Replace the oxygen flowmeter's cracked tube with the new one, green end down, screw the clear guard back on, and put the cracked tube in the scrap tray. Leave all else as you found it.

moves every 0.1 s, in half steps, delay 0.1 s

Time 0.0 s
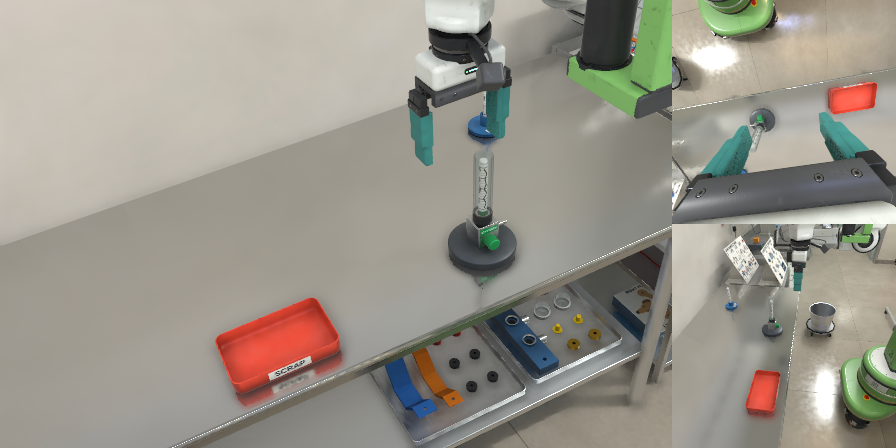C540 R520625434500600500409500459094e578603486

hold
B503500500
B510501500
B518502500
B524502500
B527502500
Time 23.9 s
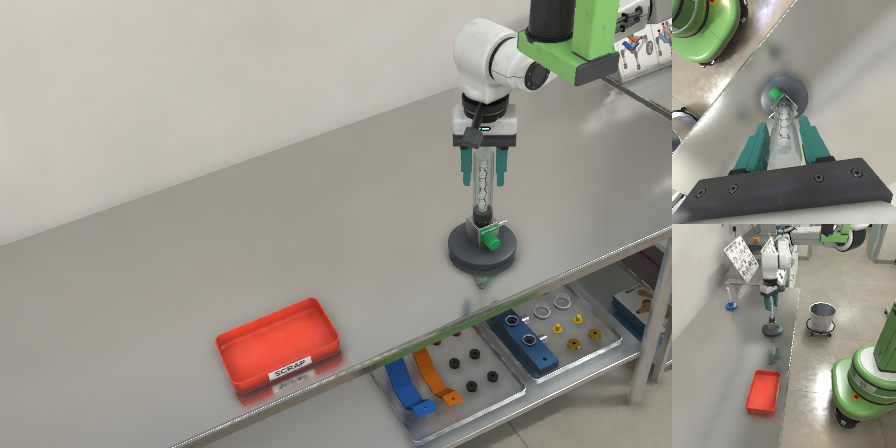C540 R536675478500600500402500519042e618609503

R500498500500500500482
hold
hold
hold
hold
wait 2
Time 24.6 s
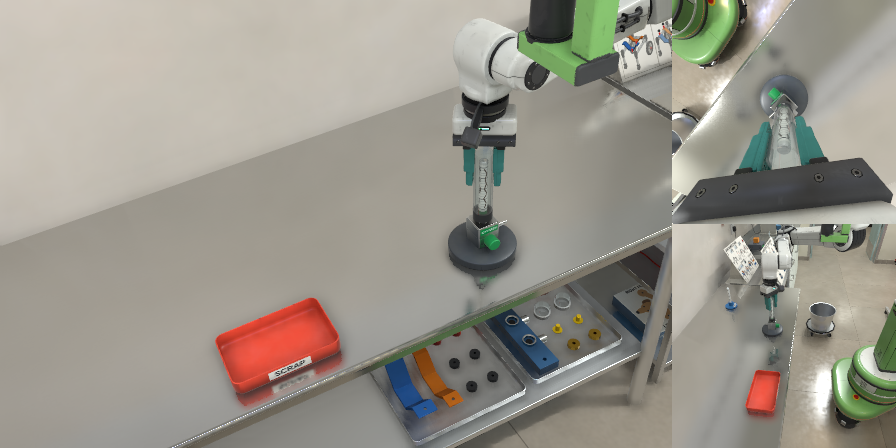C540 R536675479500600500402500519033e618609503

hold
R500500500500454500500
R500500500500408500500
R500500500500392500500e490466505
R501500498500390500500e490462505
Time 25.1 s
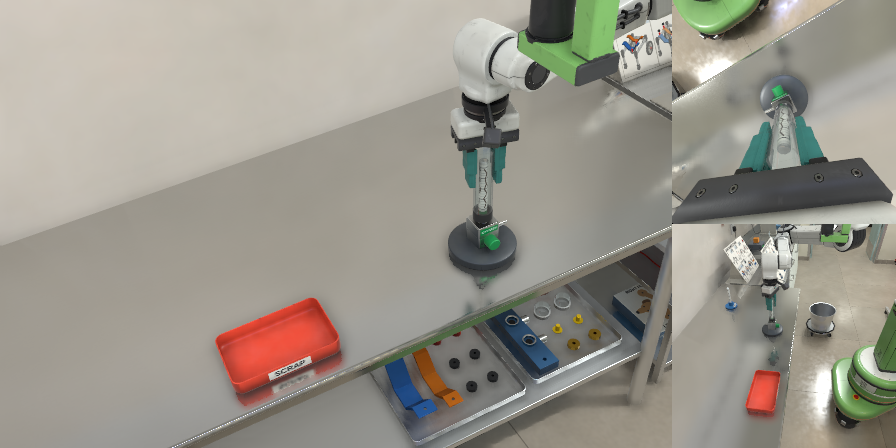C540 R536674479500600500406500467033e617605504

R501500498500390500500e492466505
R501500498500390500500e491468504
R500500500500390500500e493470503
R502500501500390500500e492470502
R502500501500392500500e493470503
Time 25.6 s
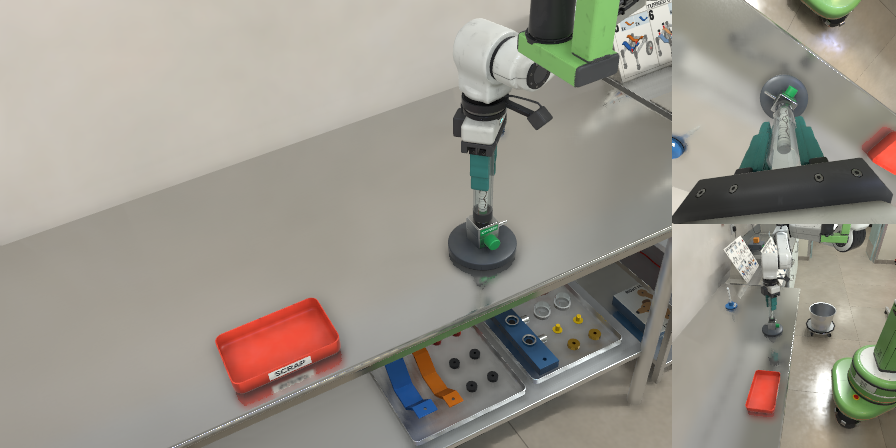C540 R536674479500600500480500402033e615596505

R502500501500392500500e493470500
R502500501500390500500e492472502
R502500501500390500500e493472500
R502500501500390500500e488470500
R502498501500390500500
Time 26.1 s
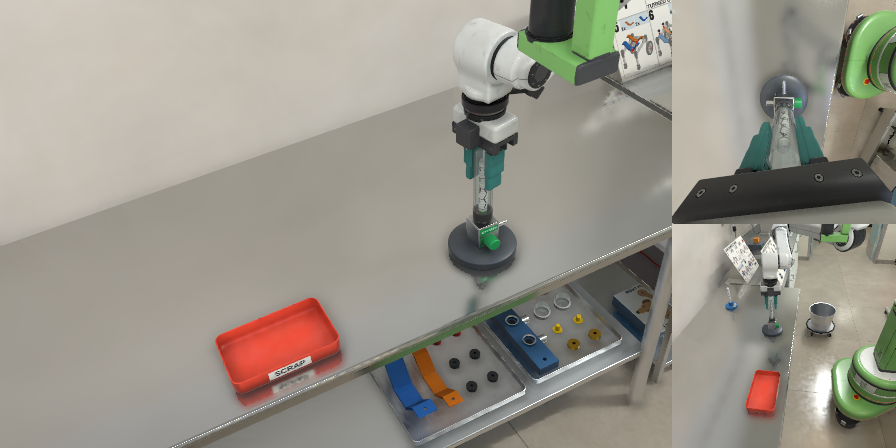C540 R536674479500600500573500432033e613588505

R502498501500390500500
R502498501500390500500
R502498501500390500500e490470497
R502496501500390500500e489468495
R502496501500390500500e490470497
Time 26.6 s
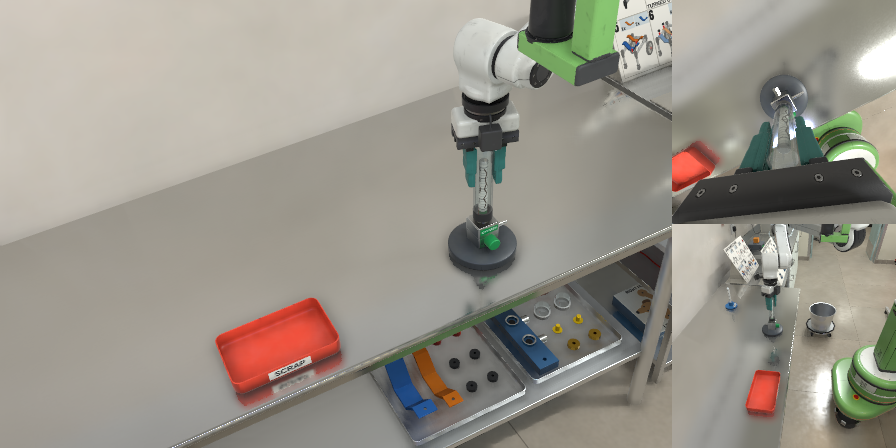C540 R536674479500600500596500527033e610581505

R502496501500392500500e488472497
R500494500500392500500e489472495
R500494500500390500500e489472495
R500494500500390500500
R500496500500398500500
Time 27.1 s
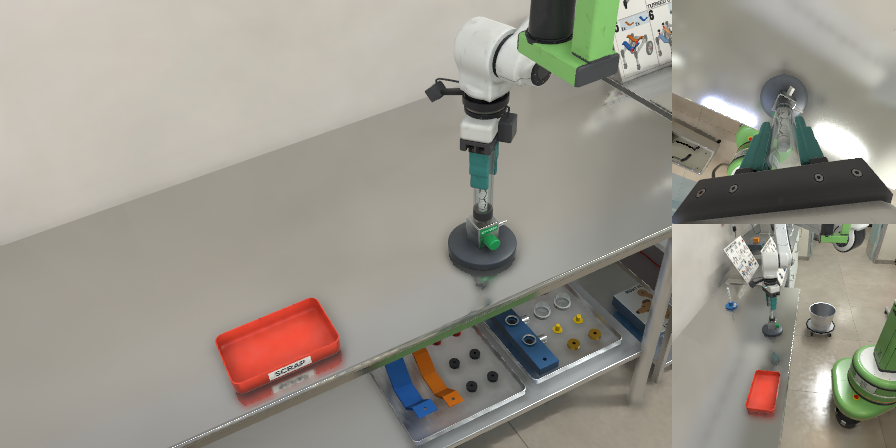C540 R536673479500600500527500596033e607574504

R500498500500436500500
R500498500500476500500
hold
hold
R503480499500502500500
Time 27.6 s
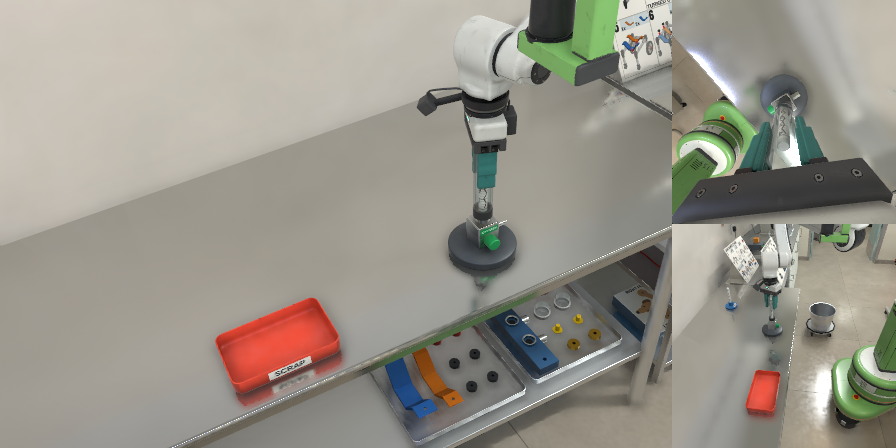C540 R536673479500600500498500600033e606572504

R502458501500504500500
R499432502500510500500e522472490
R497416501500516500500e533488492
R500404500500520500500e538490491
R500400500500522500500e534492490
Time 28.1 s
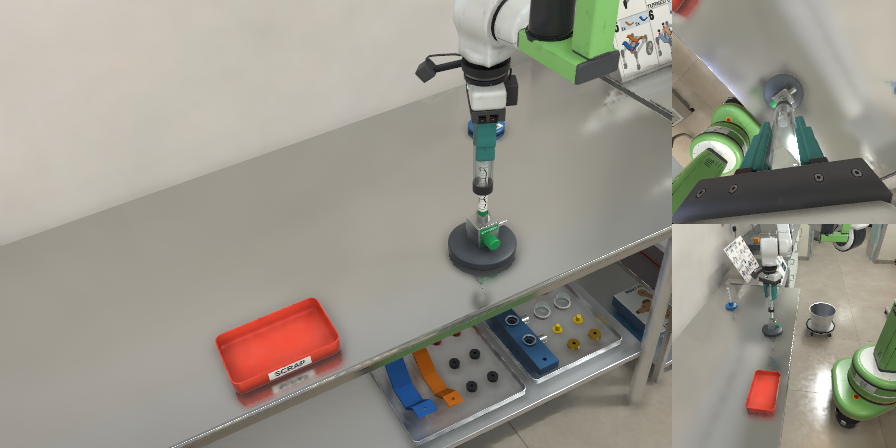C540 R536655479499600500509500600033e614567501

R491398506501522498500e520484491
R479406515499524497500e501494498
R454436533498526499500e471502506
R430466549500524500500
R416488557500522500500
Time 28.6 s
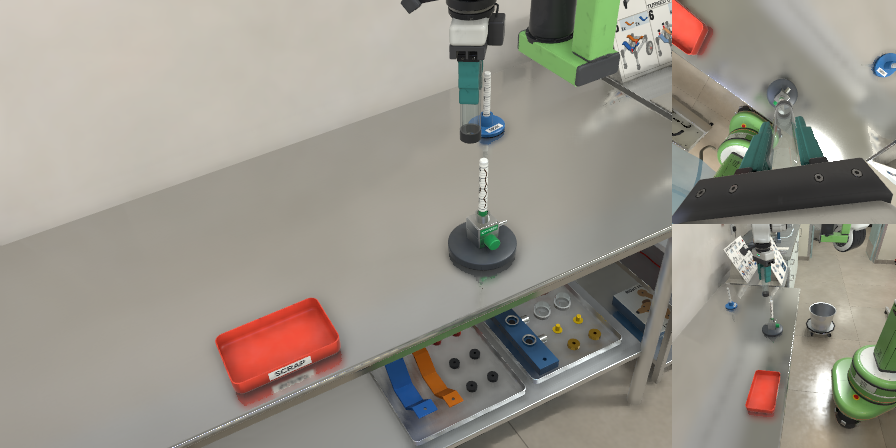C540 R526635486500600500531500595033e610565501

R418504558500522500500e427512509
R429536551502526501500e434522509
R446564540502526501500e446536512
R469586521502524501500e467548513
R490600505502522501500e484556511
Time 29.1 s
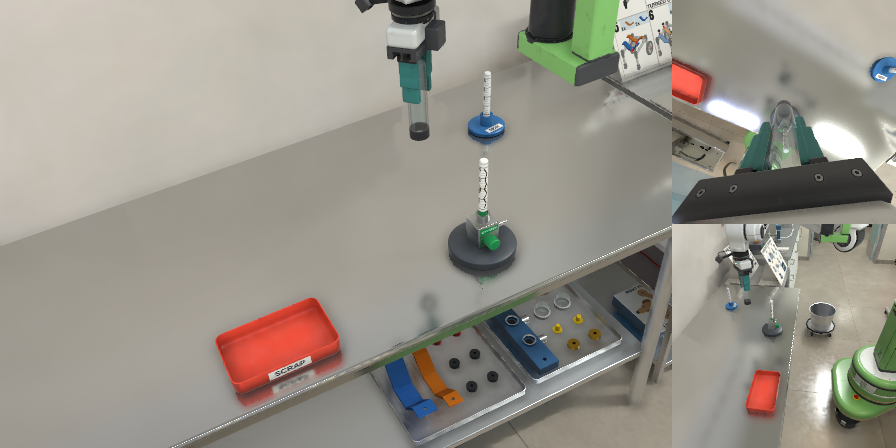C540 R510646497501600500551500586033e595573504

R500606500502522501500e491560511
R501606503502522501500e492560509
R497604501502520501500e487562506
R498604496500520500500e488564504
R499596497500520500500e489562503
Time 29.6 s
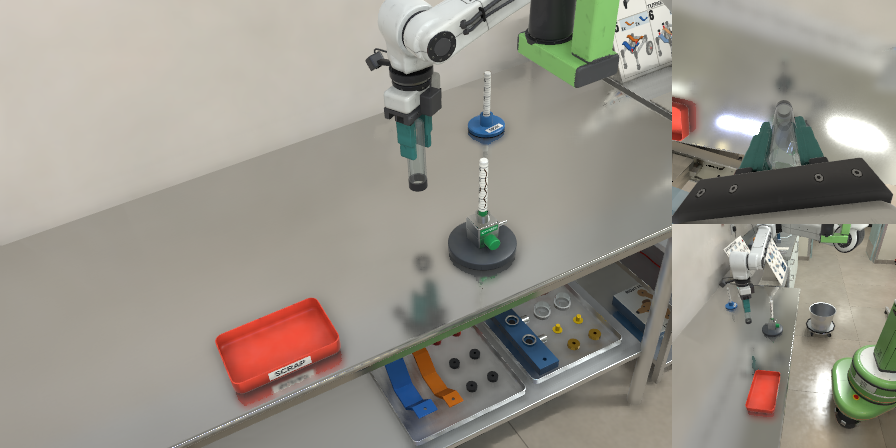C540 R510672498501600500566500575033e592586506

R501584498502516501500
R501564498502510501500
R502542501499506502500
R502530501500504500500
R502524501
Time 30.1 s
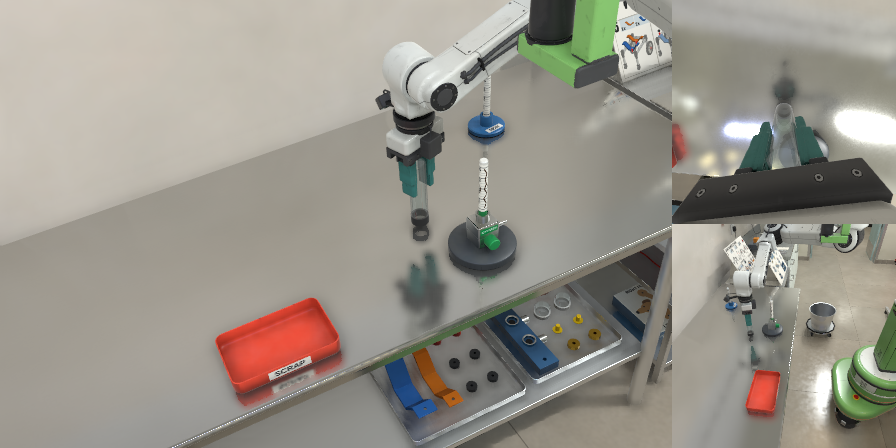C540 R510691498500600500574500567033e590601506

R500514500
R500504500
hold
hold
R500500500
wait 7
R500500500500500500517
hold
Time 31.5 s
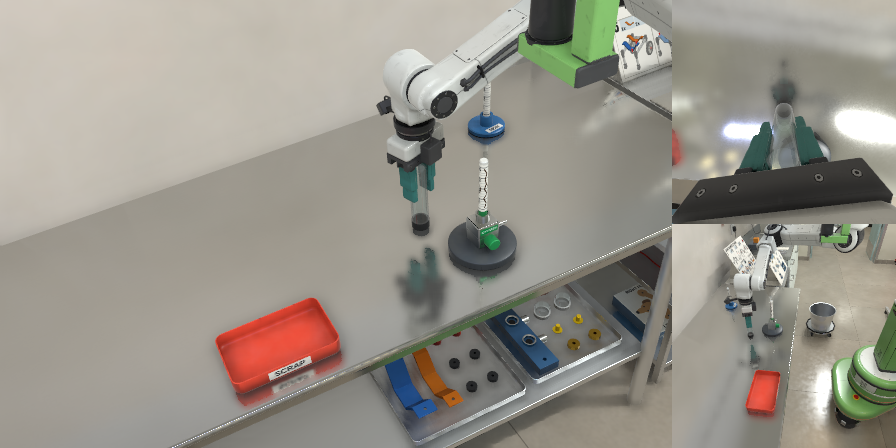C540 R510693498501600500574499567033e589602506

hold
hold
hold
hold
R500494500
R500472500
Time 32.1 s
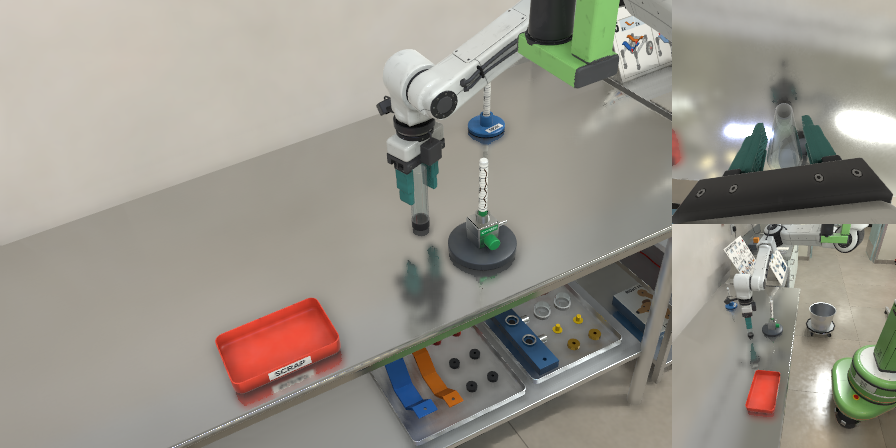C540 R510693498501600500574499567050e589602506

R501448498
R503422499498500499500
R507404497494498494484
R522398487481496481500
R537404473469492467500e480438495
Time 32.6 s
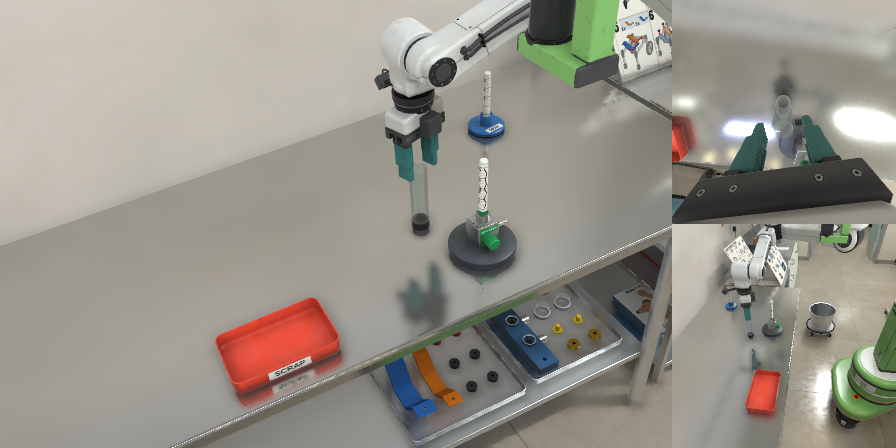C540 R511677497502600499574499568050e591593507

R551416463458488458500e465454493
R558434455452488452500e458480493
R560472455453488450500e456514495
R556506457460488455500e457538497
R547524465470490465500e466538498
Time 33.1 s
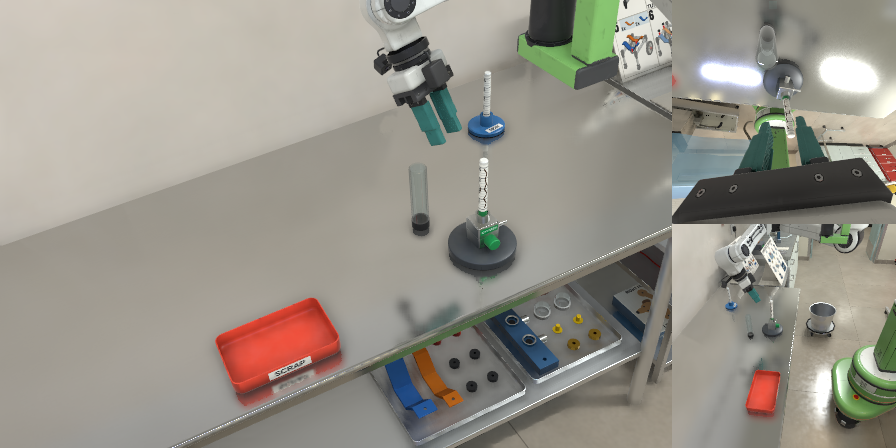C540 R524658488538586466567499574034e584585505

R532524478480494476500e474520496
R516516489e483506497
R505506496498500496500
hold
hold
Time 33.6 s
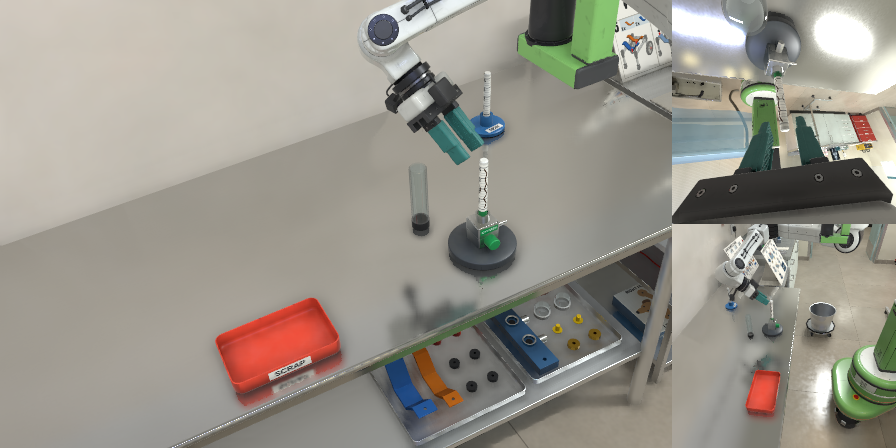C540 R531663483555571456563500578034e579590505

R509510494
R517520484
R521522480
R520522482
R518520485
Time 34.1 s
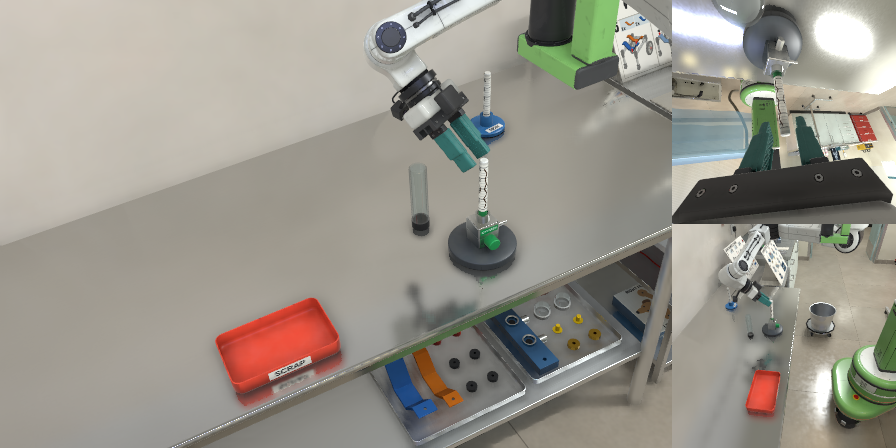C540 R534666480555571456563500578034e581592505

R513516489
R506510494
Re498494499
hold
R500498500500500500476
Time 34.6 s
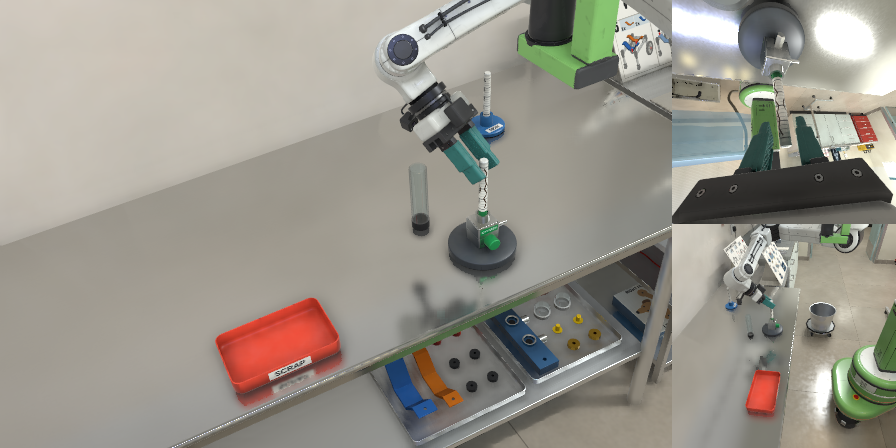C540 R537670478555571456563500578034e583593506

hold
hold
hold
hold
hold
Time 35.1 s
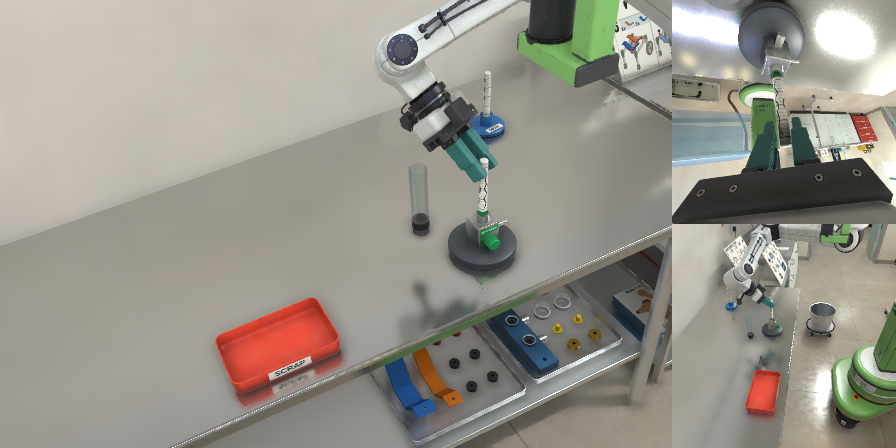C540 R537670478555571455563500578019e583593506

hold
hold
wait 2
R500476500
R498456499
R488450493503496507500
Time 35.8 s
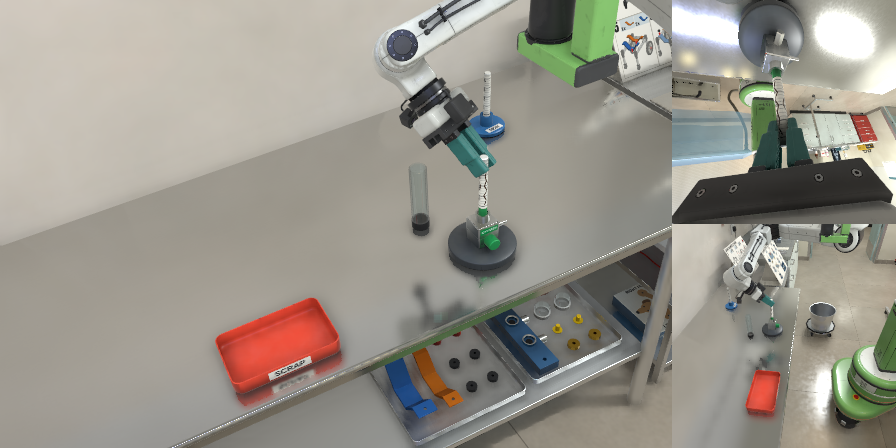C540 R536665478555571456563500578013e583590506

R474462482506492513500e493464496
R444482468514484527500e478470494
R418502455521478539500e467484492
R402510445525474548500e457492490
R399512443525474551500e453494488
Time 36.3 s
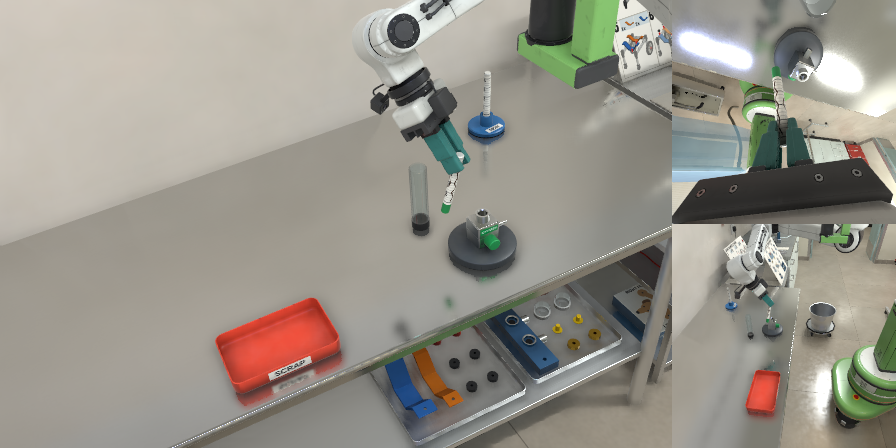C540 R520662468538589476549503587013e577584504

R394512443525474551500e452496487
R392512444523474551500e451502484
R393508442519474554500e455512485
R394506440514474553500e461522488
R394504440511474556500e466532491
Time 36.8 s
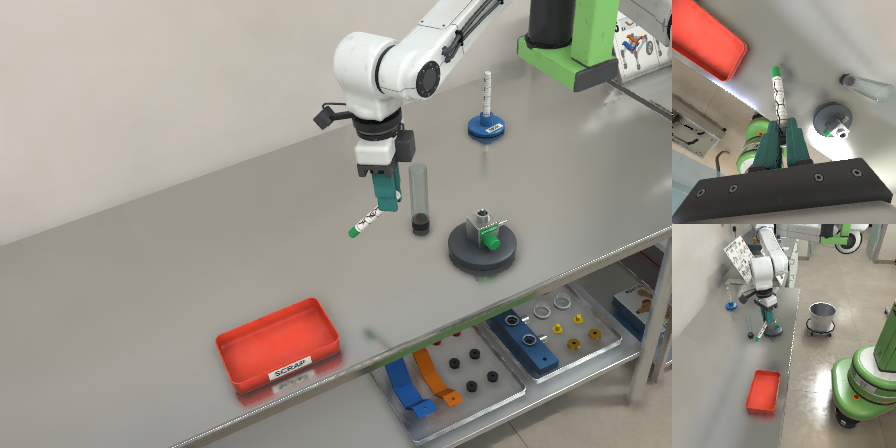C540 R491664453496600499525502597013e564586500

R392504439508474556500
R394502436505474557500
R396504437505474557500
R401518440505476554500
R413542447504478547500
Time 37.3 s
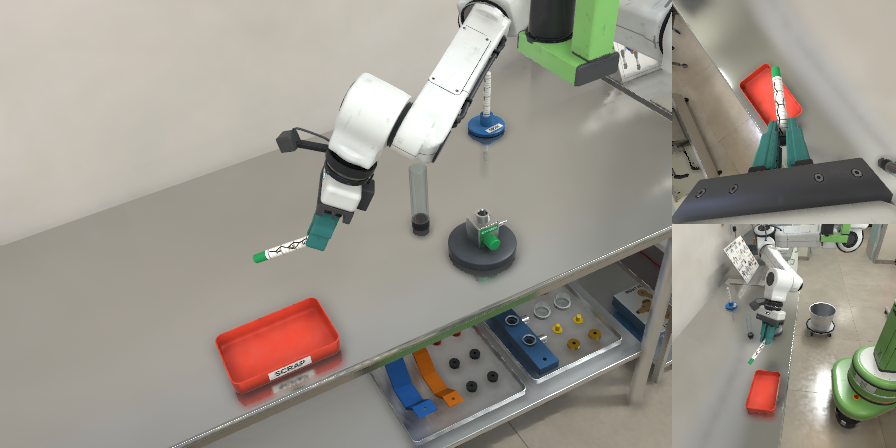C540 R465665438452588499502503600013e556598497

R445574464504486533500
R474598482502494515500
R492608493501498505500
R500606500
R503584502
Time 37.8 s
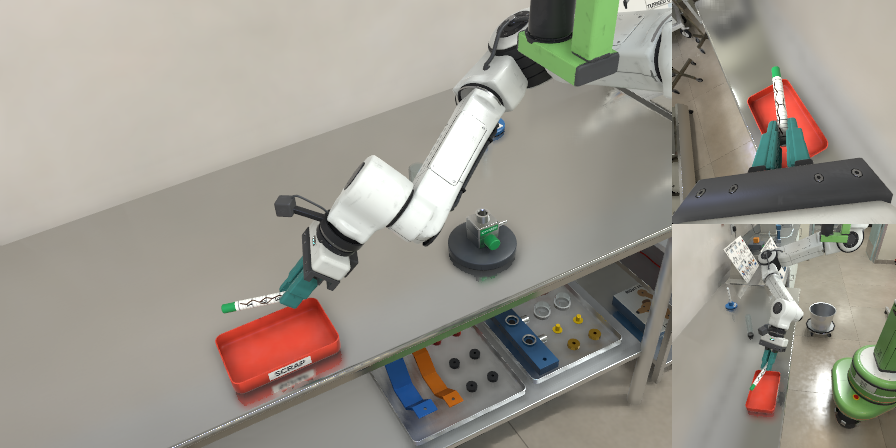C540 R455690431436577496493500600013e554627489

R503556499
R503526499
R502510501
hold
hold
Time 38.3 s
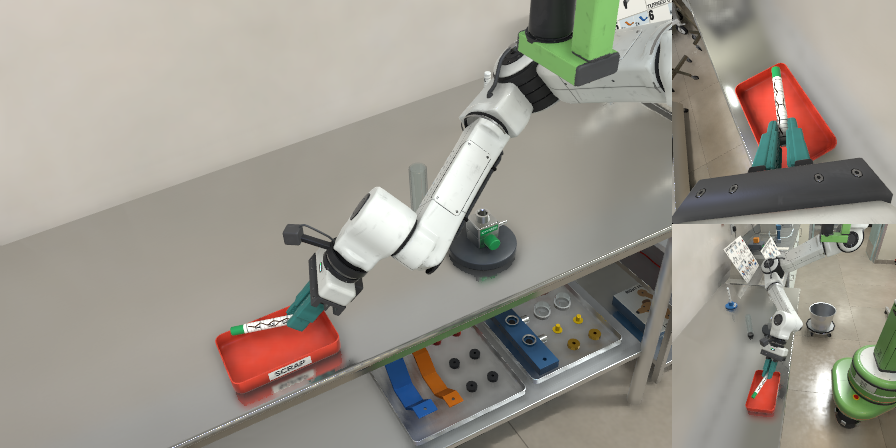C540 R455698431436577496493500600013e555632487

R503516502
R504534505499500502500
R502538504
R502532501
R503528499
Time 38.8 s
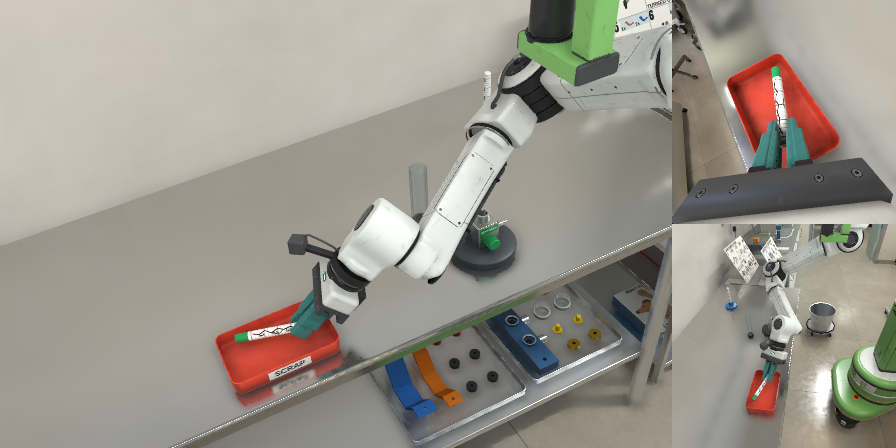C540 R456704432436576495493500600013e557636486

R501524498
R500514500
hold
hold
R500498500500500500515
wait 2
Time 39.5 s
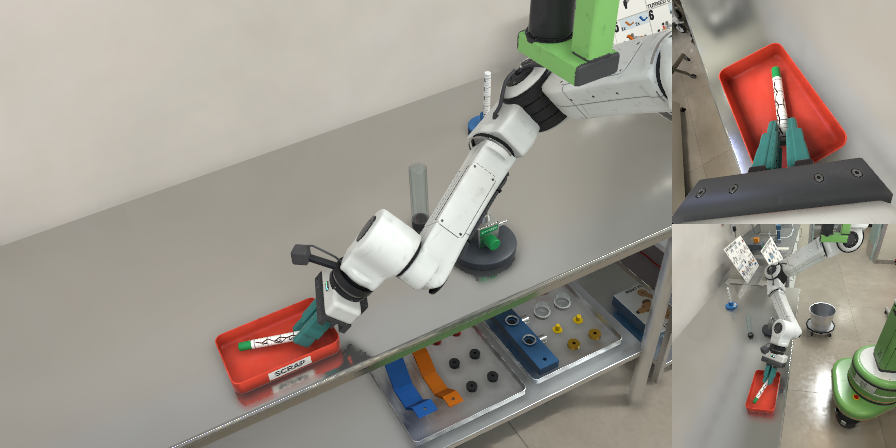C540 R456708432436576495493500600013e558639485

hold
R500500500
hold
R500496500
R500474500
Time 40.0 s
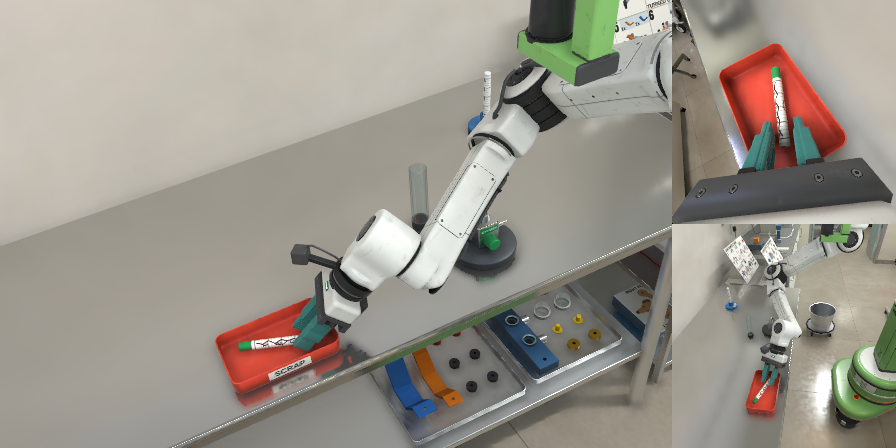C540 R456708432436576495493500600028e558639485

R501448498
R499422497
R498404499
R499392497
R504392500501500498510
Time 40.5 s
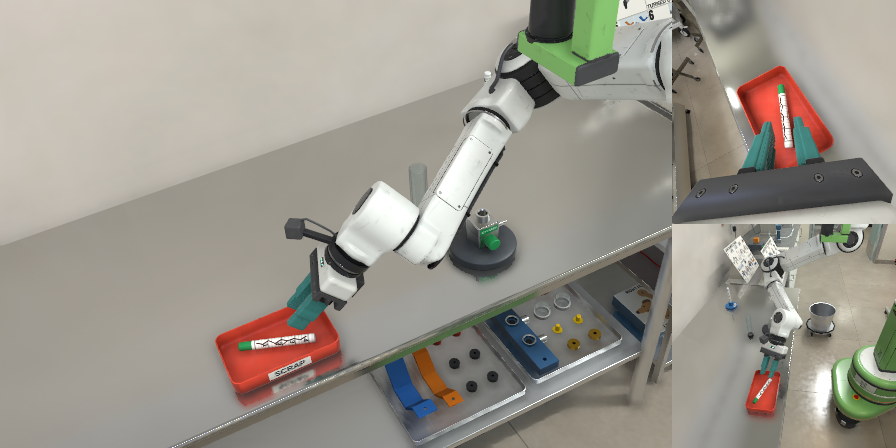C540 R456690432435576495493500600028e555625491

R517404522498508496500
R529424548494518494500
R546458570492528493500
R557486584492534490500
R561496593490536489500
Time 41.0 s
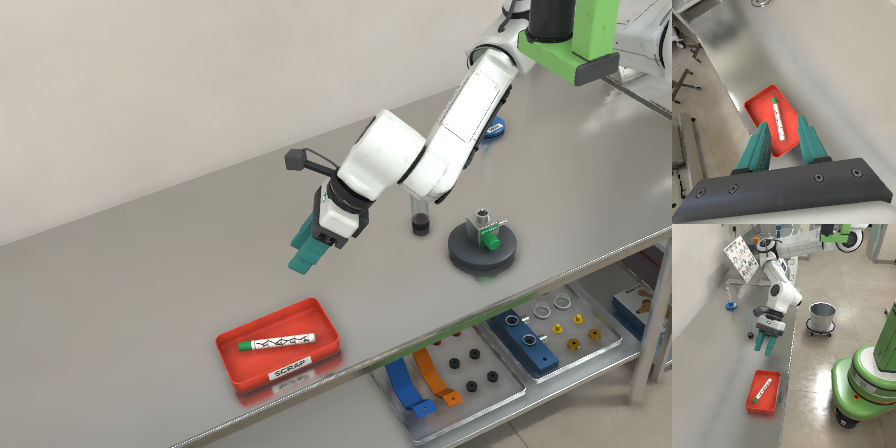C540 R462671441438578500505504600038e561613497

R558498596490536489500
R561498596490536489500
R562496594490536489500
R563496592492538490500
R562498591492538490500
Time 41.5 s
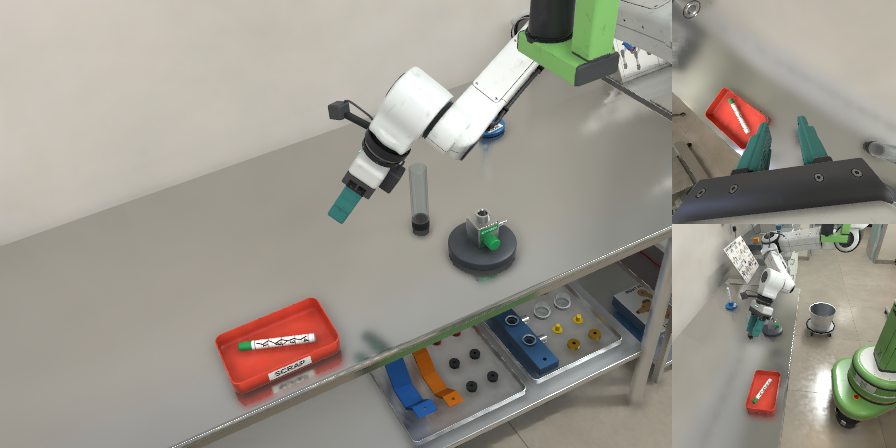C540 R480670469449585513542511590038e585609505

R562500591490536489500
R561500593490536489500
R562498594490536489500
R564498595490536489500
R564498595490536489500
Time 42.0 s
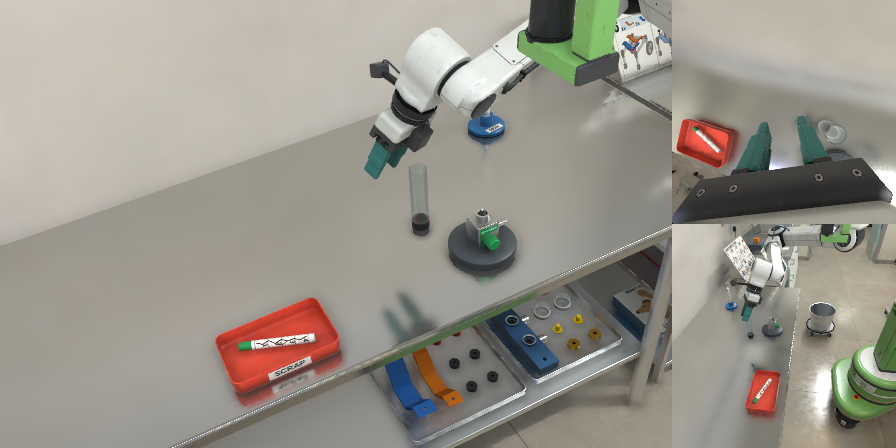C540 R496670491462590520568514572038e599606506

R563496592490538489500
R564496591490538489500
R564498588492536490500
R562498587492536490500
R559498587490536489500
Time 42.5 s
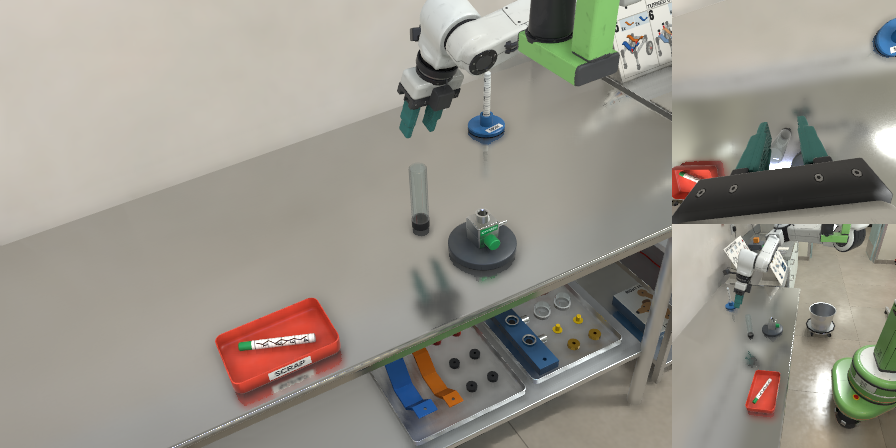C540 R515669518479595521591511540038e613601505

R561498588490536489500
R562498587490536489500
R563498585490536489500
R563498585490536489500e500486500
R563496585491538492500e493488503
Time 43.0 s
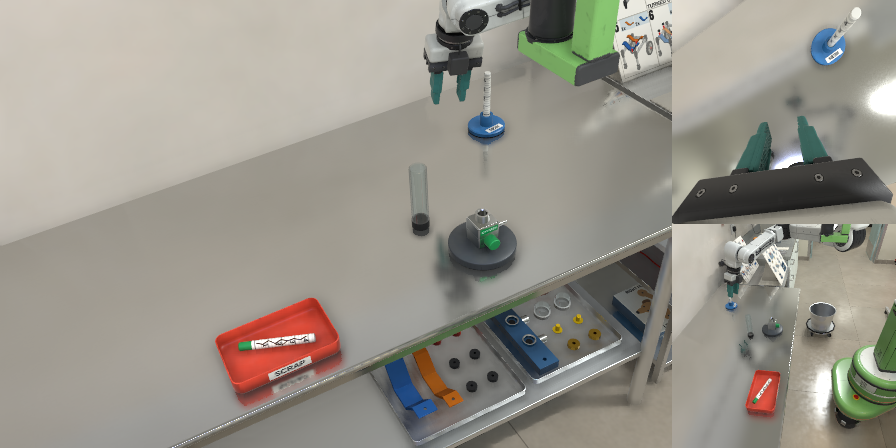C540 R530669540493598517599505509038e616599505

R561494584491538495500e491494504
R560494586489536498500e486500503
R558492586488536500500
R553500582490538501500
R547508573490536501500
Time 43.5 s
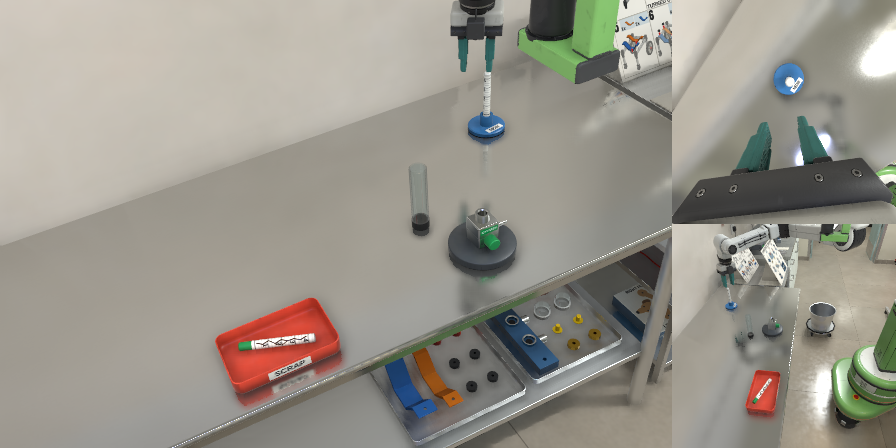C540 R548668565501600506596500471038e611598506

R531520549492528502500
R514530523496520502500
R505522508499510502500
R503506502
hold
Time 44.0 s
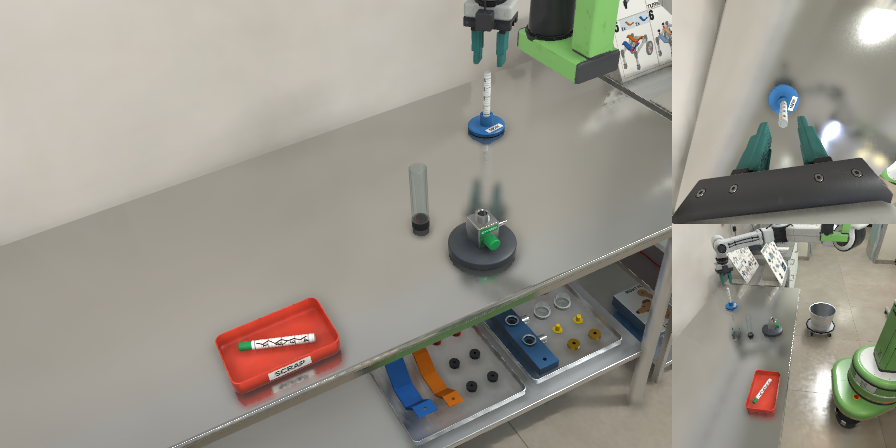C540 R554673574500600500588500453038e606602506

hold
R495520497
R491542492
R491552492
R497550498
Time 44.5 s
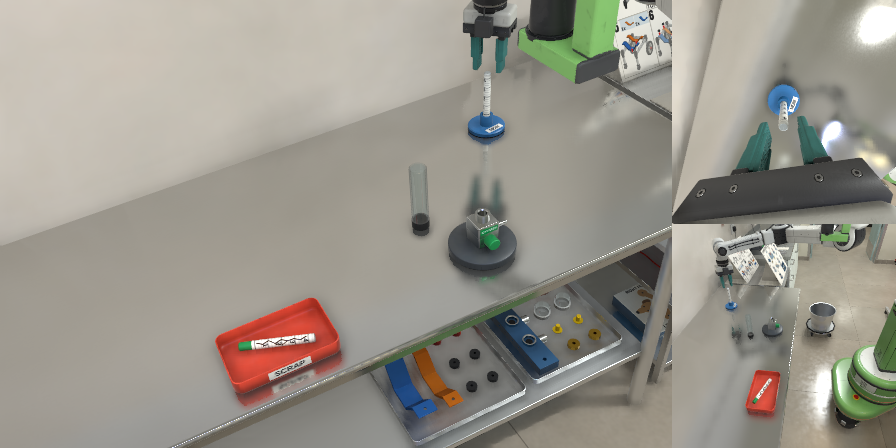C540 R553679573500600500588500453038e604607506

R498546499
R500536500
R501518498
R501506498
hold
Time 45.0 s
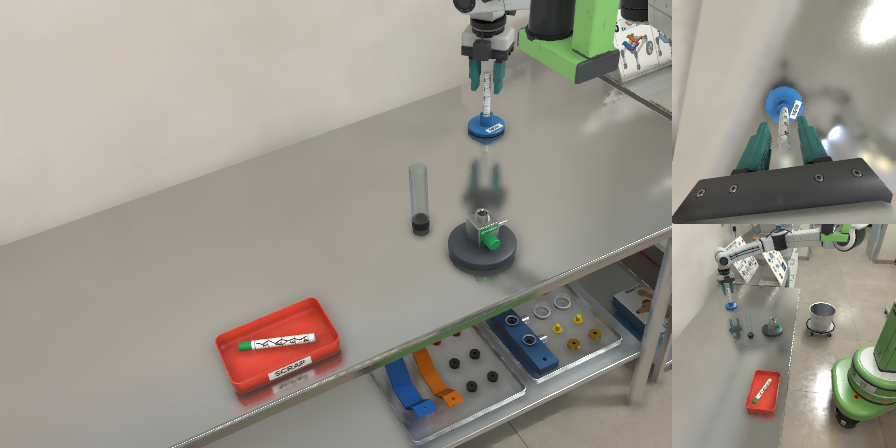C540 R553688573500600500588500453038e603611505

R500500500500500500471
R500498500
hold
hold
hold
hold
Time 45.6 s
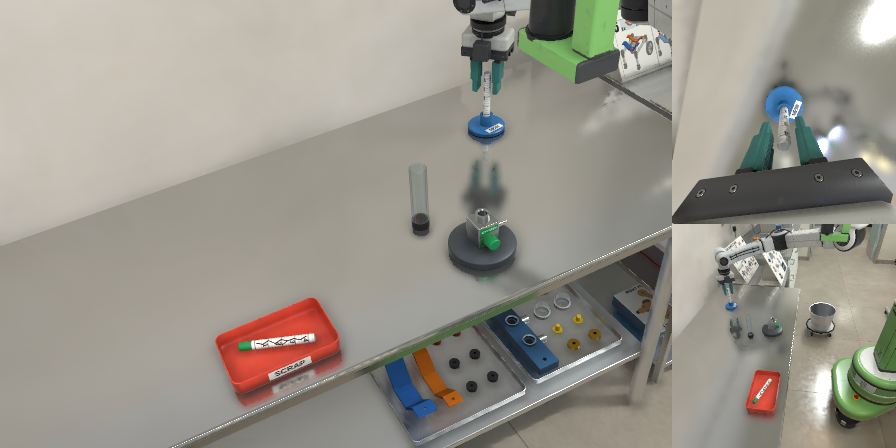C540 R553688573500600500588500453023e603611505

hold
hold
hold
hold
R500476500e505480503
R501454498
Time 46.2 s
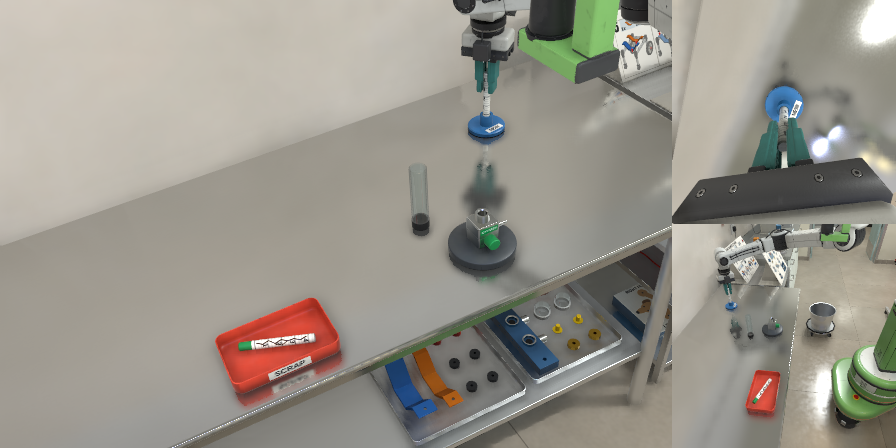C540 R553686573500600500588500453014e603610505

R500440496500498500500
R498438487500494500500
R495424474500486500500
R491416457498478499500e538450500
R486428435498472499500e544452496
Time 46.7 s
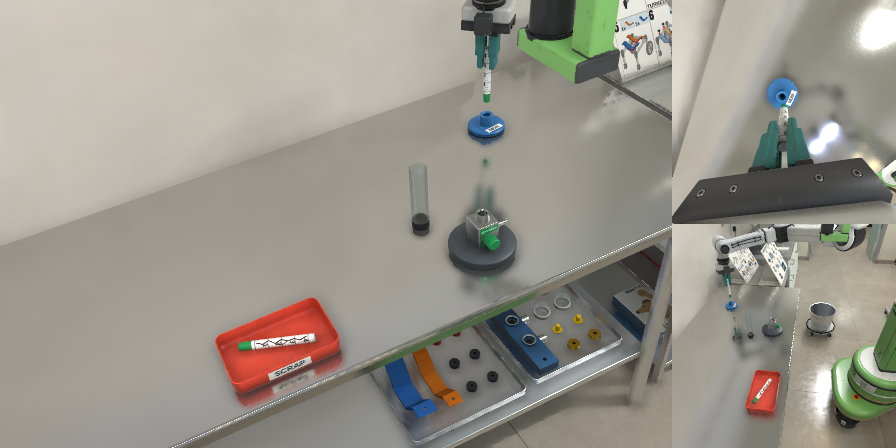C540 R552670569500600501592500460014e609603506

R484448415498472499500e549466492
R484474399497472501500e554482488
R484490392499472502500e546490490
R481502388498474499500e536496491
R479500389498476499500
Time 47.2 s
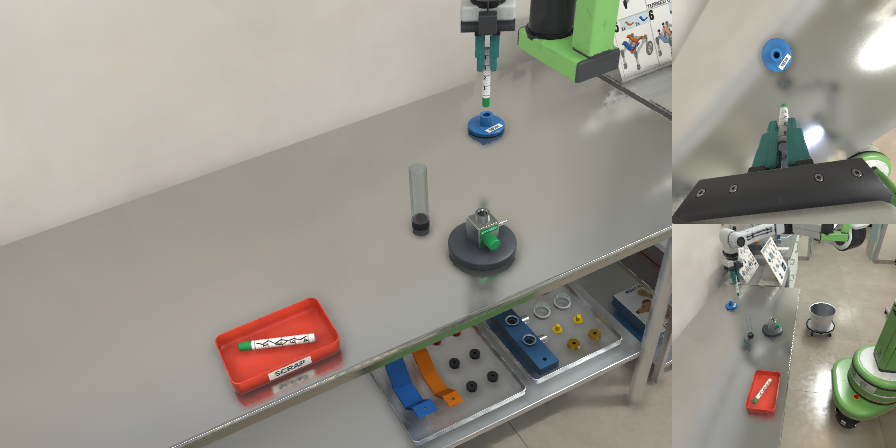C540 R547660541500600501599500487014e624594503

R480502390497474501500
R482500391497474501500
R480500390497474501500e505498499
R480500390500474500500e496496502
R480502390500474500500e489498503
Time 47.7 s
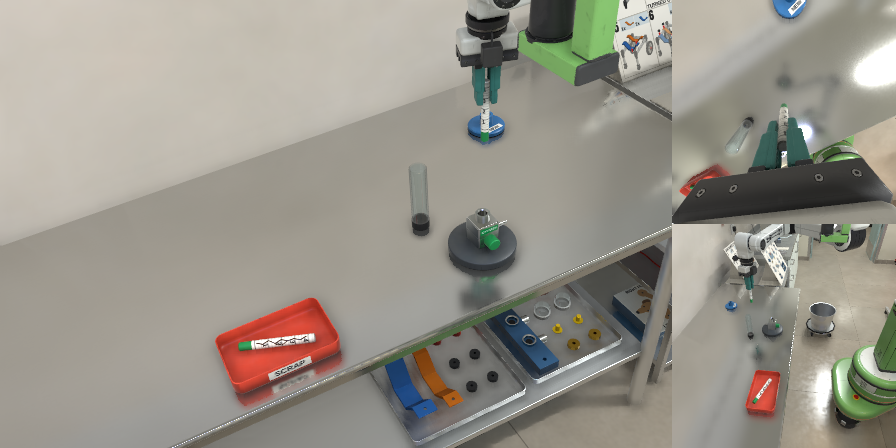C540 R542660512500600501599500511014e627594502

R479504389498474499500
R478502390497474501500
R480504394497476501500
R484512411500480500500
R487526429500484500500
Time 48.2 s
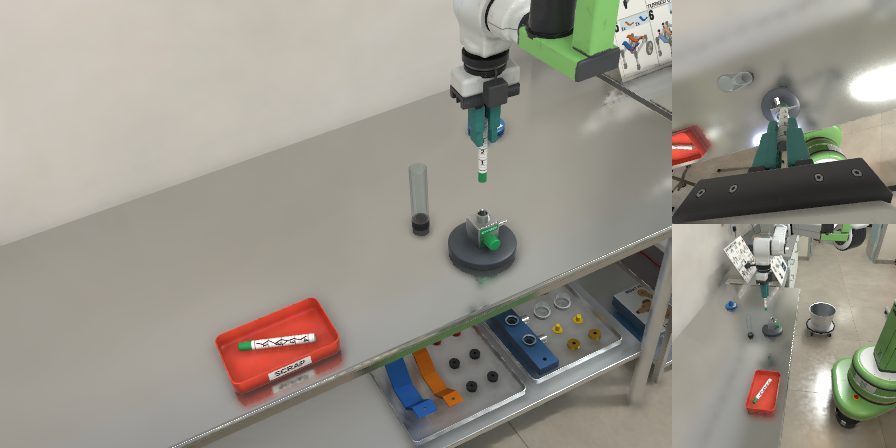C540 R536662484500600501594500533014e619596504

R493534458498490499500
R499534483e490518501
R499522497
hold
hold
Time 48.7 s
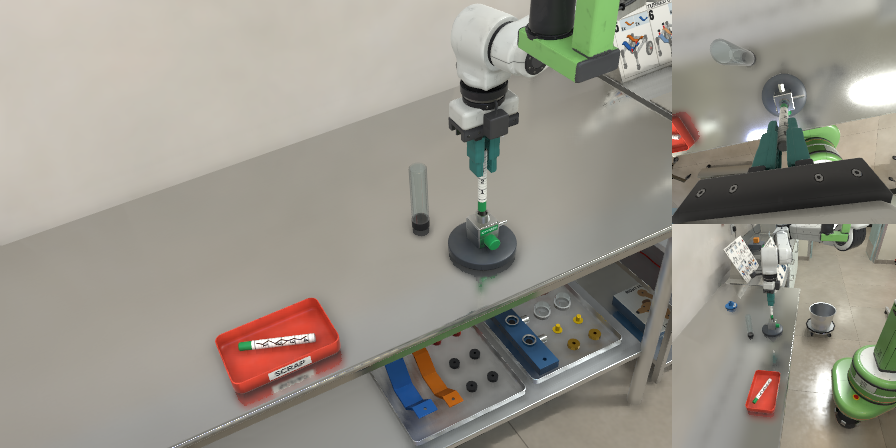C540 R535669478501600500593499537014e616600505

hold
R503500499
R504502498
R504506498
R503508499
R503510499
R500512500
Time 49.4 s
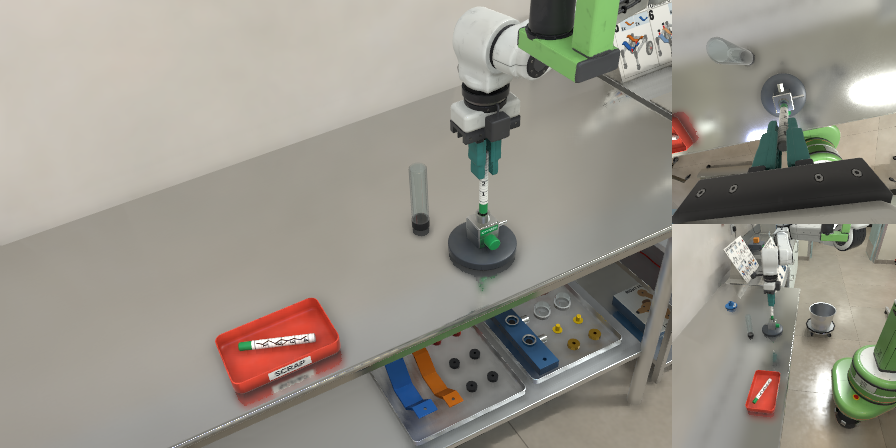C540 R536670478501600500593499537014e617601504

R500512500
R500514500
R502512501500500500500
R502510501
R500510500
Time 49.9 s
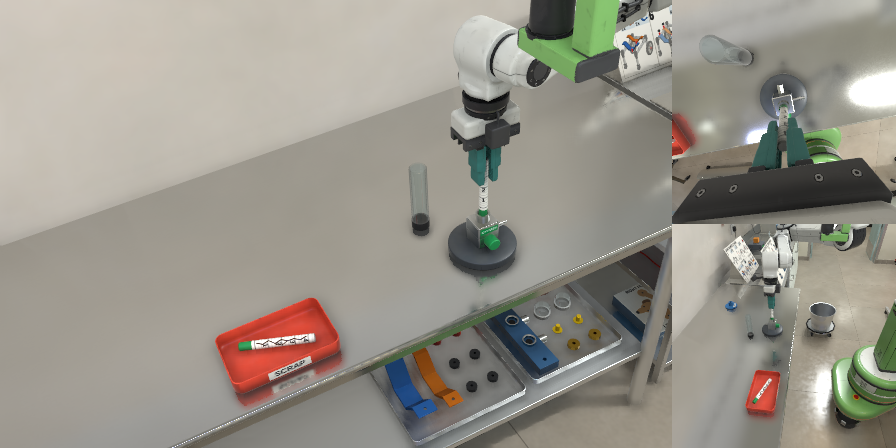C540 R536673478500600500593500537014e617603504

R500512500
R500500500
hold
hold
hold
